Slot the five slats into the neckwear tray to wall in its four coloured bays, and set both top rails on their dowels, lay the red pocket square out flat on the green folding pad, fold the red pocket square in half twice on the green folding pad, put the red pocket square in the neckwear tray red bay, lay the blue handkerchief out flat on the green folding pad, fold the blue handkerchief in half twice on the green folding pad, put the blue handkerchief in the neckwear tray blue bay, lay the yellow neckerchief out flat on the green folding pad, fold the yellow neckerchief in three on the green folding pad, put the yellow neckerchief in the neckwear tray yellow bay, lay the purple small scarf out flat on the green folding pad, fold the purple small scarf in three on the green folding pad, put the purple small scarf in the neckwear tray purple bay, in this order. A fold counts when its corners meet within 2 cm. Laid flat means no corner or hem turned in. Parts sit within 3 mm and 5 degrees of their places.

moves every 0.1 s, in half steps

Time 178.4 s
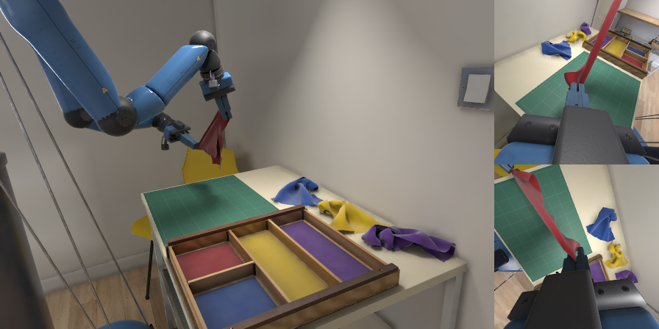C518 R480547514520594527595474519006e418530449 L444580562573542447441500419002e355538531

hold
hold
hold
hold
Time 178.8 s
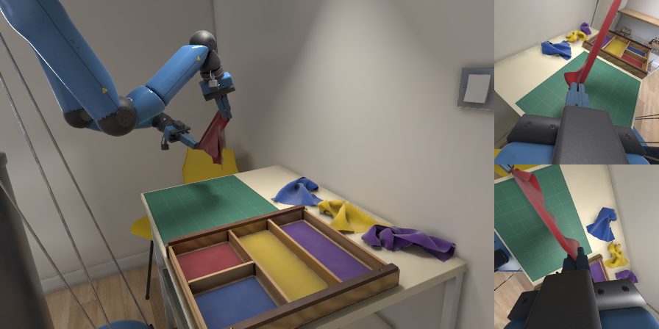C518 R480547514520594528595474519006e418530449 L444580562573542447441500419002e355538531

hold
hold
hold
hold
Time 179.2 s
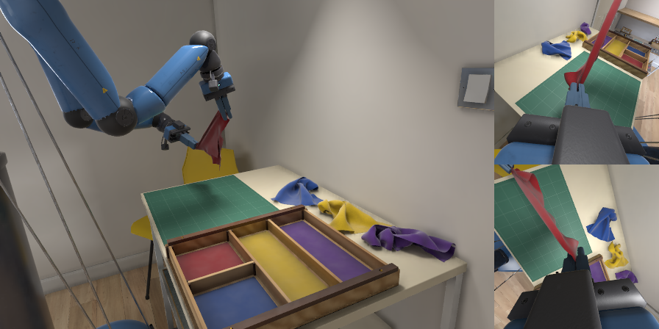C518 R480547514520594528595474519006e418530449 L444580562573542447441500419002e355538531

hold
hold
hold
hold
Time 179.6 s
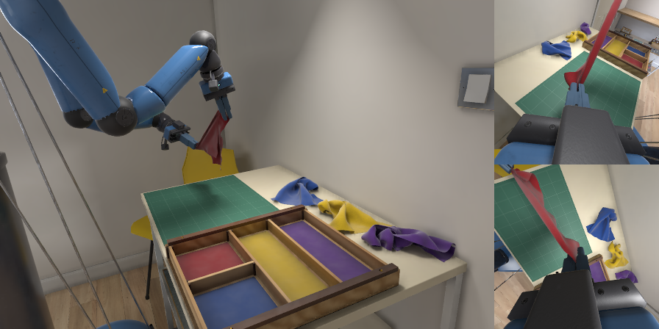C518 R480547514520594528595474519006e418530449 L444580562573542447441500419002e355538531

hold
hold
hold
hold
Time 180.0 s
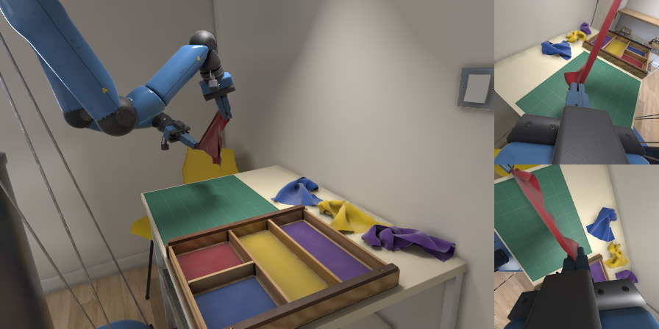C518 R480547514520594528595474519006e418530449 L444580562573542447441500419002e355538531

hold
hold
hold
hold
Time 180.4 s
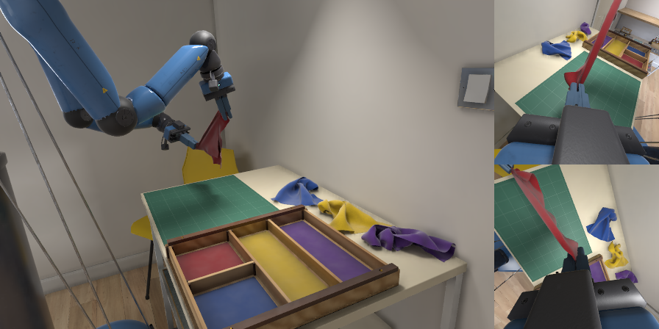C518 R480547514520594528595474519006e418530449 L444580562573542447441500419002e355538531

hold
hold
L500500500
hold
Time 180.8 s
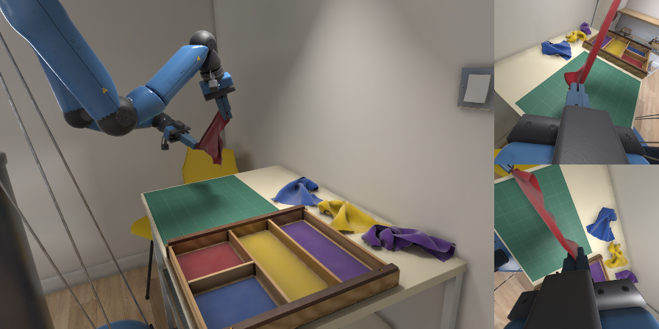C518 R480547514520594528595474519006e418530449 L444580562573542447441500419002e355538531

hold
hold
L499500501500500500538
hold
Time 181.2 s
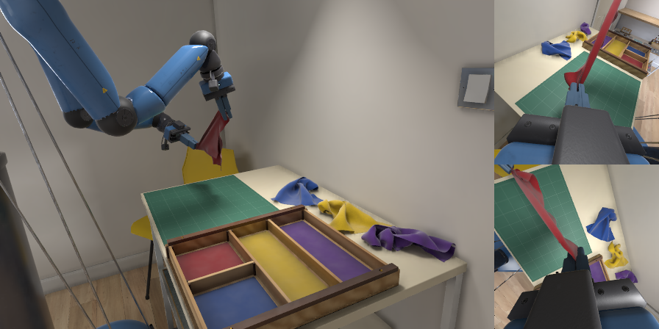C518 R480547514520594528595474519006e418530449 L444580562573542447441500419002e355538531

hold
hold
hold
hold
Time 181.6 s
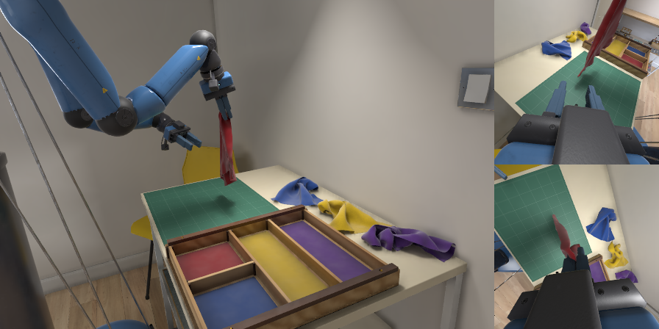C518 R480546514520594528595474519006e418530449 L444580563573542447441500419040e355538531

hold
hold
hold
hold
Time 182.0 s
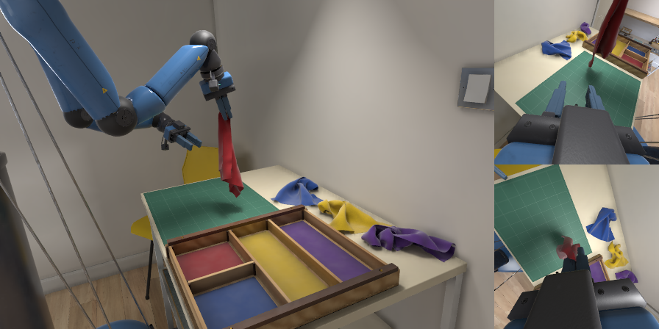C518 R480546514520594528595474519006e418530449 L444580563573542447441500419040e355538531

hold
hold
hold
hold
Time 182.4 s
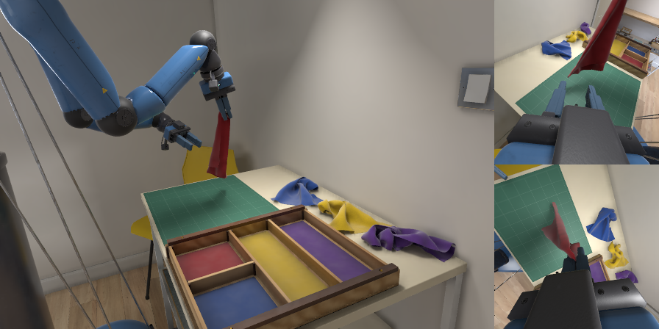C518 R480547514520594528595474519006e418530449 L444580562573542447441500419040e355538531

hold
hold
hold
hold
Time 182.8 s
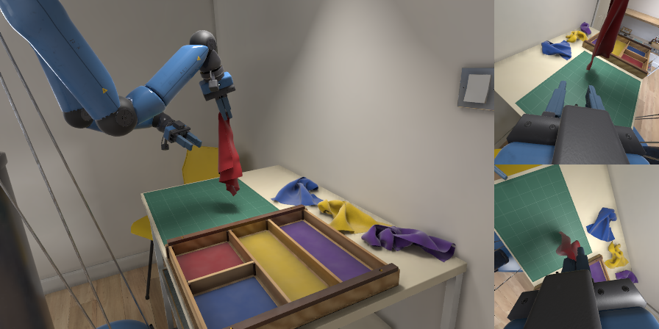C518 R480547514520594528595474519006e418530449 L444580563573542447441500419040e355538531

hold
hold
hold
hold
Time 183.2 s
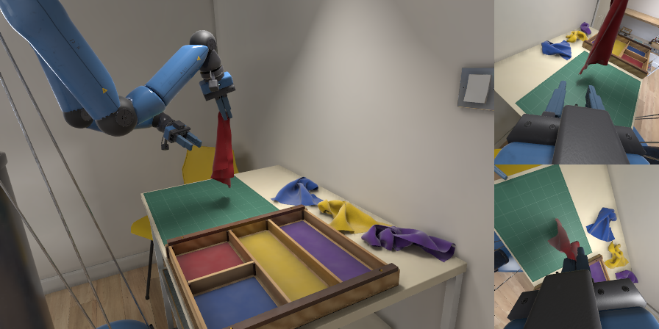C518 R480546514520594528595474519006e418530449 L444580562573542447441500419040e355538531

hold
hold
hold
hold
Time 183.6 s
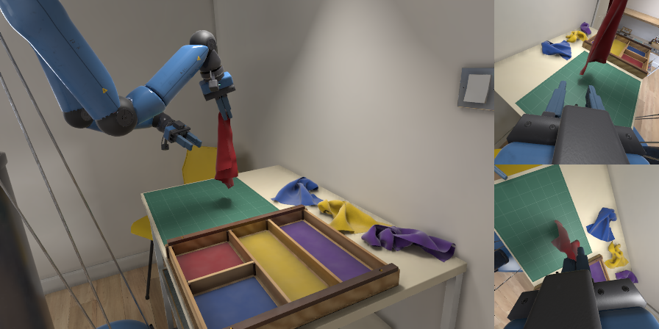C518 R480546514520594528595474519006e418530449 L444580563573542447441500419040e355538531

hold
hold
hold
hold
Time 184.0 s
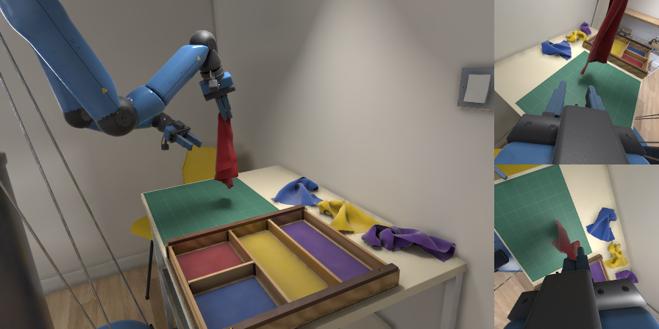C518 R480547514520594528595474519006e418530449 L444580563573542447441500419040e355538531

hold
hold
hold
hold
